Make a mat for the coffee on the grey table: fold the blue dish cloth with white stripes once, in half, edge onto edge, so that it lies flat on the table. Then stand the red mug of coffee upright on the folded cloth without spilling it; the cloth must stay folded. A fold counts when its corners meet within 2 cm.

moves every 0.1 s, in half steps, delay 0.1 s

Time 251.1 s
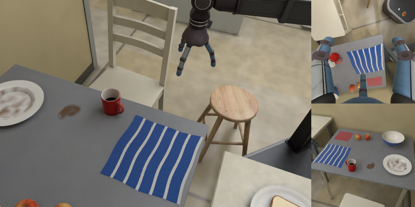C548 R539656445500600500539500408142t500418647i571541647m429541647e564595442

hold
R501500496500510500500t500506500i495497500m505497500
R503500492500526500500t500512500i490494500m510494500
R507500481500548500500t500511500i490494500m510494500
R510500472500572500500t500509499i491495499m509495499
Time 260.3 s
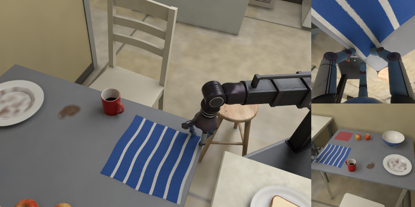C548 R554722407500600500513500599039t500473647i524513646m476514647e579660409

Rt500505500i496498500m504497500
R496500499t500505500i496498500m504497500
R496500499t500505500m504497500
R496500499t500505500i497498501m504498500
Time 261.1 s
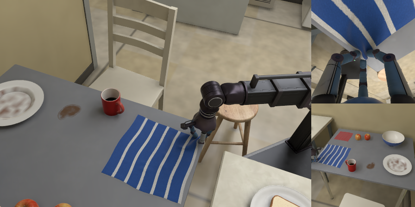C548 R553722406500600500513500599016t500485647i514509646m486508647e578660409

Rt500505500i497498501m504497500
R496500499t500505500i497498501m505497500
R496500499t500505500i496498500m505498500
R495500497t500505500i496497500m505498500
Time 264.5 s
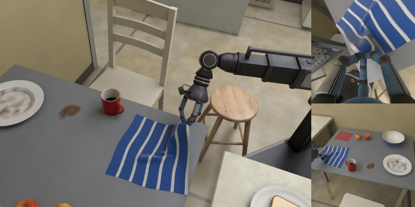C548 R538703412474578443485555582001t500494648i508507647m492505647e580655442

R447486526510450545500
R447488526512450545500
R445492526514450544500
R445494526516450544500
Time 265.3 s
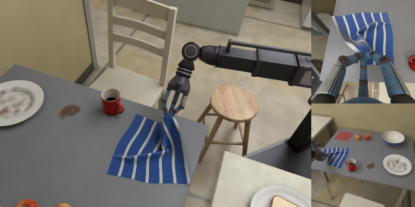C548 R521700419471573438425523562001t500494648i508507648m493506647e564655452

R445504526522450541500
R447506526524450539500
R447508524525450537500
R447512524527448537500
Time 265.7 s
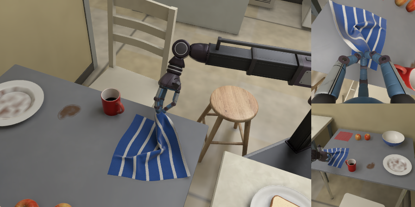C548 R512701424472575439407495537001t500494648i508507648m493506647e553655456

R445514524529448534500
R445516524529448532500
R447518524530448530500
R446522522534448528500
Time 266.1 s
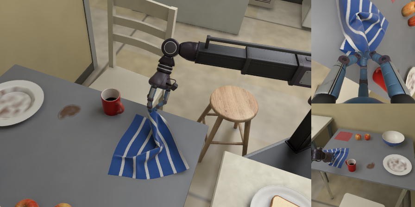C548 R504703427474578443404476511001t500494648i508507647m493506647e546655457

R448526521538448523500
R450532519541450517500
R454538518546452510500
R461542513551458501500
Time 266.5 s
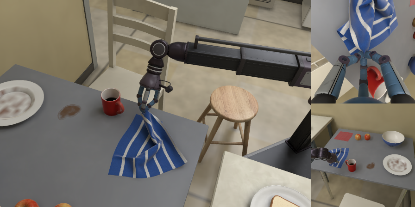C548 R495708431480587455410466474001t500494648i508507647m493506647e532655454

R469544508555466490500
R478540503558478482500
R486532498559488478500
R492520497554494478500
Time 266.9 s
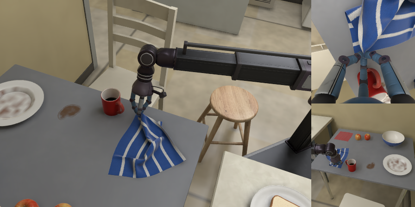C548 R492715433492598481414483452001t500494648i508507647m493506647e522655442

R495510497542498482500
R498504498527498488500
hold
hold
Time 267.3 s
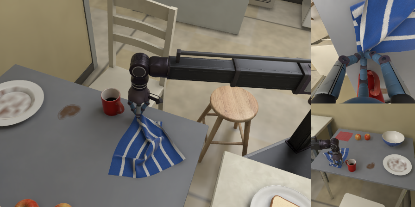C548 R491716433499600499414499450001t500494648i508507647m494506647e517655433

hold
hold
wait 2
R494500501500508500500
R486500504502516500500
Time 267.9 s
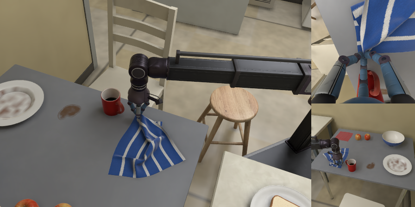C548 R491716433500600500414500449001t500494648i508507647m494506647e516655432

R480500505502522500500
R480500505500522500500
R486500504500518500500
hold
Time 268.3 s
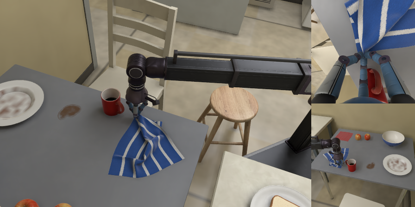C548 R489716434500600500409500458001t500494648i508507647m494506647e514655432

hold
hold
hold
hold
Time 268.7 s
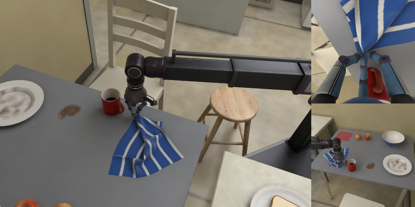C548 R488716434500600500407500462001t500494648i508507647m494506647e513655433

R500506500e498506500
R500514500e498514500
R500518500e498518500
hold
hold
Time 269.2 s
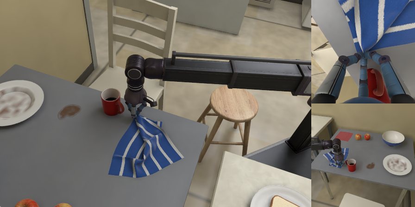C548 R488718434500600500407500462001t500494648i508507647m494506647e513656433

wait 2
Rt500515491i483488488m517488488
Rt500506495i491493493m508493493
Rt500492498i504500498m495501498
Rt500484499i511505499m487506499
Rt500484500i512506500m486507500
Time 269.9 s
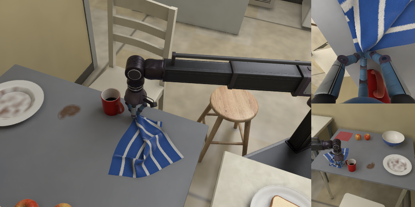C548 R488719434500600500407500462005t500490646i510506646m492505646e513657433

hold
Rt500497501i504502501m496502501
hold
Rt500501500
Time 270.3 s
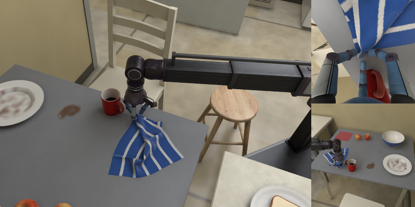C548 R488719434500600500407500462031t500476647i520512647m480512647e513657433

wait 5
R500498500
R500488500e498490500
R500474498e498474500
R500454500e498458500
R500436500e498446500
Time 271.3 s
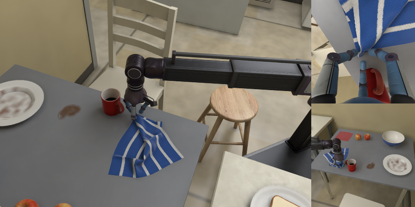C548 R488716434500600500407500462030t500477647i520512647m480512647e513654433

R500428500e498440500
R500424500e498438500
R500424500e498438500
R500426500e498438500
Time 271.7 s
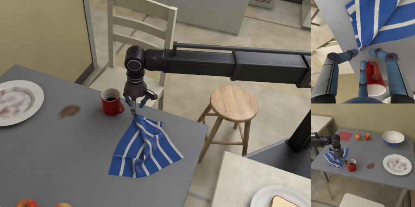C548 R488707434500600500407500462030t500477647i520512647m480512647e513647433

R500428500e498438500
R500436500e498438500
R500452500e498452500
hold
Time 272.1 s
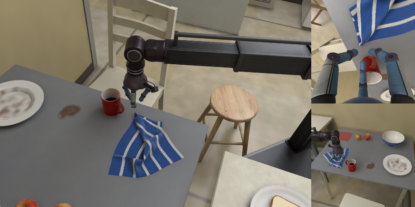C548 R488697434500600500407500462030t500477647i520512647m480512647e513637433

hold
hold
hold
R483500506t500497500i502501500m498501500
R463500513t500492500i507504500m493504500
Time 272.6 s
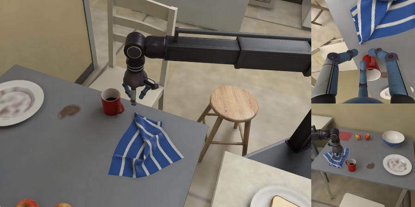C548 R488695434500600500407500462030t500477647i520512647m480512647e513633433

R437500525500502500500t500487500i511506500m488507500
R416500532t500484500i514508500m485509500
R400500538500504500500t500482500i516509500m484509500
R396500539500504500500t500482500i516510500m484509500
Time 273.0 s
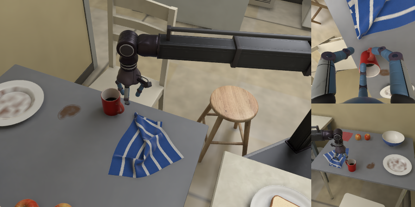C548 R478695438500600500407500463059t500462647i532519647m467519647e501633437

R410500535500504500500t500482500i517510500m484509500
R427500528t500484500i515509500m485509500
R454500518i510506499
Ri505503499
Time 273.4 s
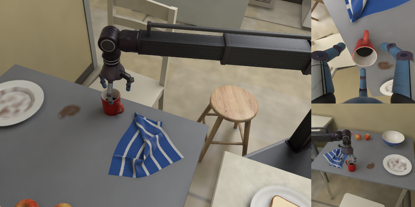C548 R466695443500600500406500465098t500442647i549529647m451528647e490633440

hold
hold
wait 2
R500502500
R500510500e500510500
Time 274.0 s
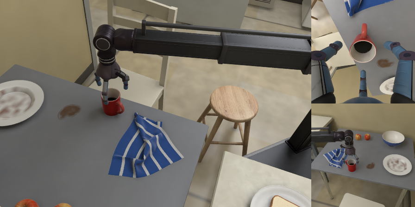C548 R463695444500600500406500465110t500437647i554532647m446532647e488633442

R500528500e500528500
R500546500e500544500
R500560500e500556500
R500564500e500560500
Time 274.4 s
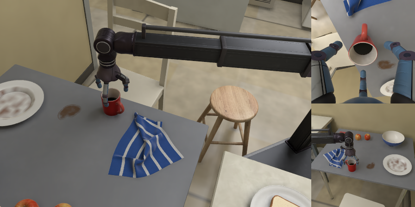C548 R463699444500600500406500465110t500437647i554532647m446532647e488637442

R500558500e500558500
R500544500e500544500
hold
hold
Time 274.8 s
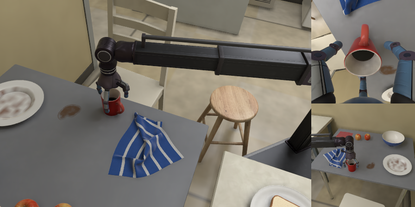C548 R463708444500600500406500465110t500437647i554532647m446532647e488646442

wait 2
Rt500504500i498498500m501499500
Rt500510500i493495500m506496500
Rt500513500i489494500m509495500
Rt500509500i489494500m509495500
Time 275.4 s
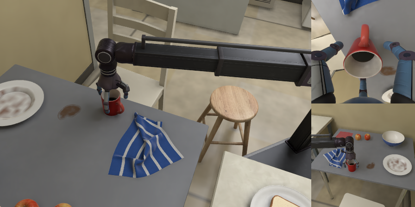C548 R463708444500600500406500465104t500441647i552530646m447531647e488647442

Ri489494500m510495500
Rt500502500i490494500m510494500
Rt500504500i490494500m510494500
Rt500507500i490494500m500500499
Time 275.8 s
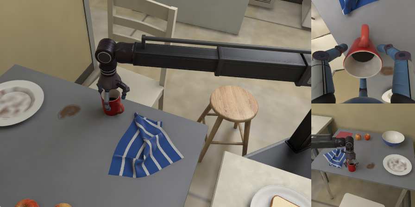C548 R463708444500600500406500465079t500450647i539523647m458524647e488647442

Rt500511500i501501500
Rt500508500
Rt500505499i490495498m511494499
Rt500510497i479487494m521487496
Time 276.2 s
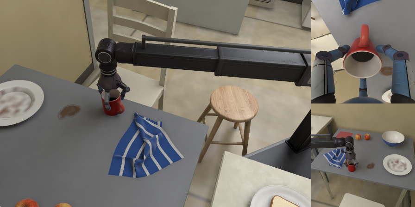C548 R463708444500600500406500465075t500457647i538523647m458525646e488647442

Rt500515496i472483491m527483493
Rt500517496i474485491m526485493
Ri475487491m525487493
hold
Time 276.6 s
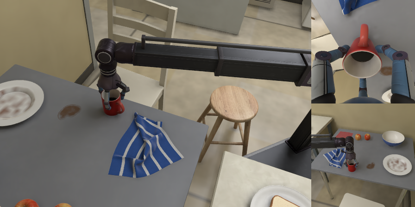C548 R463709444500600500406500465071t500456647i536520647m460522646e488647442

hold
hold
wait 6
R500494500
R500482500e500482500
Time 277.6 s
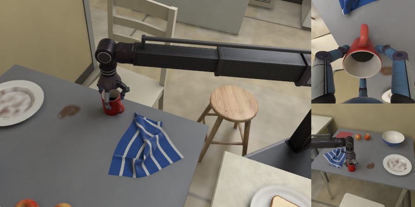C548 R463709444500600500406500465071t500456647i536520647m460522646e488647441

R500464500e500466500
R502452500e500454500
R502450500i475488492m526488494e500454500
R500464500
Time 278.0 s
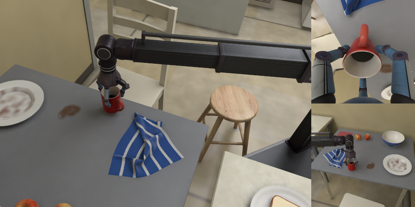C548 R463703444500600500406500465071t500456647i536520647m460522646e488641442

hold
hold
hold
hold
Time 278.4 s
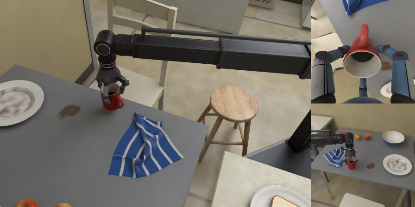C548 R462700444500600500406500465071t500456647i536520647m460523647e488639442

R504498499500498500500
R508500499500494500500
R512498498500486500500
R516498498500480500500
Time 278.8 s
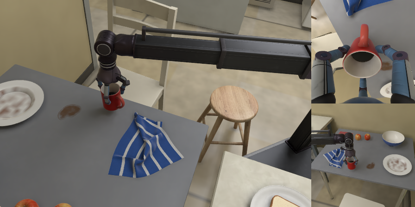C548 R463700444500600500407500462071t500456647i536520647m460523647e488639441

R520498499500474500500
R524500499500470500500
R526500500500468500500
R528500498500466500500
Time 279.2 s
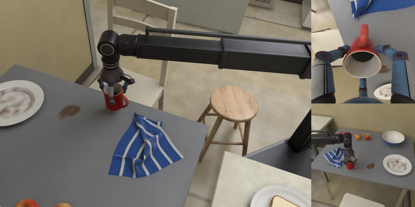C548 R466700444500600500413500451071t500456647i536520647m460523647e491638441

R528498498500466500500
R528498498500466500500i474489492m526489493
R528498498500466500500
R528500500500466500500
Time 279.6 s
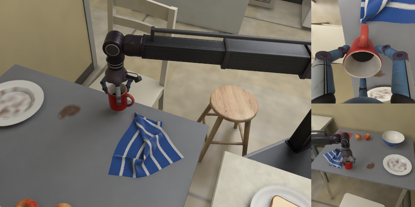C548 R471700443500600500425500434071t500457647i536521647m460523647e496638441

R528500498500464500500
R528500498500464500500
R528500498500464500500
R528498498500466500500
